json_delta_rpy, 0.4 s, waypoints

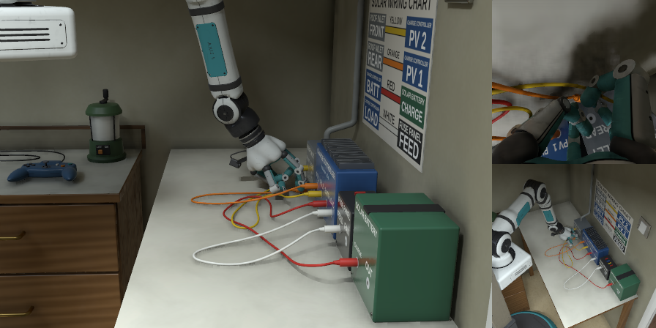R 684 76 8, 52 -23 -82, 75 -33 57, 41, tips 0 28 100, 26 -8 108, 17 23 147, -17 23 147, -25 -8 109. Base. Camera -26 -1052 456, 44 85 -28, 89 -46 0

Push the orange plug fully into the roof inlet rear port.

{"arm": {"position": {"x": -0.3, "y": -0.4, "z": -3.8}, "grip": 0.24, "index": {"index_x": 0.1, "index_y": -0.1, "index_z": 0.1}, "middle": {"middle_x": -2.4, "middle_y": -3.3, "middle_z": 0.1}, "ring": {"ring_x": 2.5, "ring_y": -3.4, "ring_z": 0.0}, "little": {"little_x": 0.7, "little_y": 0.3, "little_z": 0.0}}, "base": {"forward": 0.2, "left": -0.1, "turn_left": 0.0}}
